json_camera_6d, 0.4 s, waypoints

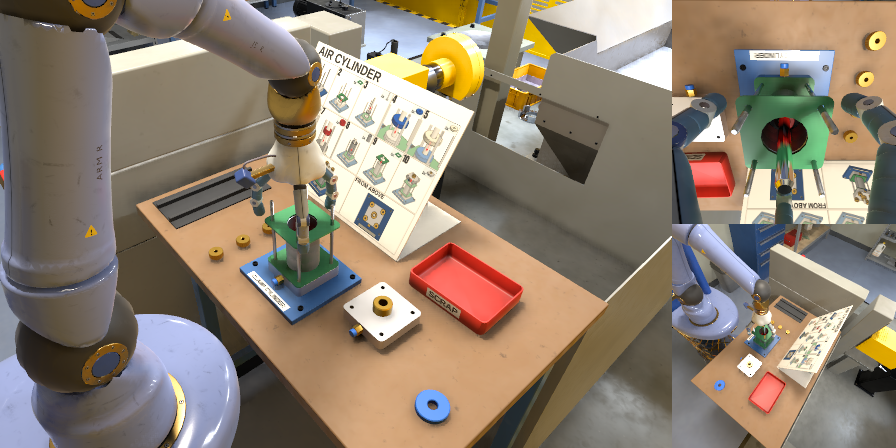R -62 -10 806, -3 77 64, -19 -63 76, 119, tips 0 -68 147, 58 34 147, -58 34 146. Base. Camera 646, 3 -77 -64
{"arm": {"position": [-0.062, -0.010, 0.806], "rotation": [-0.982, 0.097, -0.160, -0.185, -0.629, 0.755], "gripper": 0.119, "thumb": [0.000, -0.068, 0.147], "index": [0.058, 0.034, 0.147], "middle": [-0.058, 0.034, 0.146]}, "base": [0.000, 0.000, 0.000]}

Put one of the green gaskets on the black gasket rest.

{"arm": {"position": [-0.063, -0.004, 0.813], "rotation": [-0.981, 0.100, -0.164, -0.190, -0.627, 0.755], "gripper": 0.119, "thumb": [0.000, -0.068, 0.147], "index": [0.059, 0.033, 0.146], "middle": [-0.059, 0.034, 0.146]}, "base": [0.000, 0.000, 0.000]}
